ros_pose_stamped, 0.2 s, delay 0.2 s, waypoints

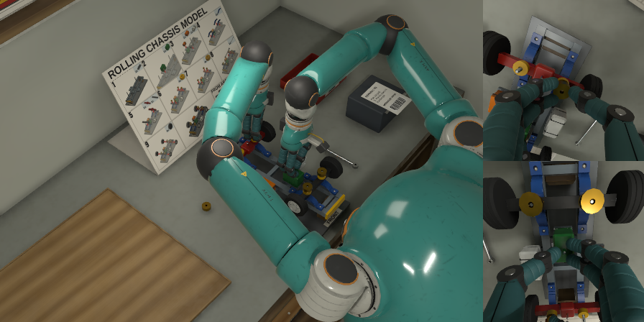R 390 -53 110, 1 2 -100, -8 100 2, 5, tips 0 -12 145, 12 11 147, -12 10 147. L 533 -73 119, 0 1 -100, 44 -90 -1, 11, tips 0 15 145, 12 -14 146, -12 -13 145. Base. Camera -257 808 1315, 46 -49 -74, -73 -68 -1
right_pose: {position: {x: 0.3901, y: -0.0528, z: 0.1104}, orientation: {x: -0.041, y: 0.999, z: 0.008, w: 0.004}}
right_gripper: {position: 0.0054}
right_thumb: {thumb_x: 0.0000, thumb_y: -0.0117, thumb_z: 0.1455}
right_index: {index_x: 0.0115, index_y: 0.0112, index_z: 0.1467}
right_middle: {middle_x: -0.0115, middle_y: 0.0103, middle_z: 0.1469}
left_pose: {position: {x: 0.5331, y: -0.0730, z: 0.1192}, orientation: {x: -0.974, y: -0.227, z: -0.001, w: 0.003}}
left_gripper: {position: 0.0114}
left_thumb: {thumb_x: 0.0000, thumb_y: 0.0149, thumb_z: 0.1450}
left_index: {index_x: 0.0115, index_y: -0.0141, index_z: 0.1464}
left_middle: {middle_x: -0.0115, middle_y: -0.0132, middle_z: 0.1454}
base: {forward: 0.0000, left: 0.0000, turn_left: 0.000}

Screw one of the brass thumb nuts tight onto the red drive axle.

right_pose: {position: {x: 0.3902, y: -0.0540, z: 0.1009}, orientation: {x: -0.040, y: 0.999, z: 0.000, w: -0.002}}
right_gripper: {position: 0.0139}
right_thumb: {thumb_x: 0.0000, thumb_y: -0.0118, thumb_z: 0.1454}
right_index: {index_x: 0.0115, index_y: 0.0228, index_z: 0.1507}
right_middle: {middle_x: -0.0115, middle_y: 0.0153, middle_z: 0.1496}
left_pose: {position: {x: 0.5331, y: -0.0730, z: 0.1172}, orientation: {x: -0.990, y: 0.140, z: 0.001, w: 0.000}}
left_gripper: {position: 0.0005}
left_thumb: {thumb_x: 0.0000, thumb_y: -0.0055, thumb_z: 0.1350}
left_index: {index_x: 0.0115, index_y: 0.0049, index_z: 0.1378}
left_middle: {middle_x: -0.0115, middle_y: 0.0019, middle_z: 0.1389}
base: {forward: 0.0001, left: -0.0001, turn_left: 0.000}
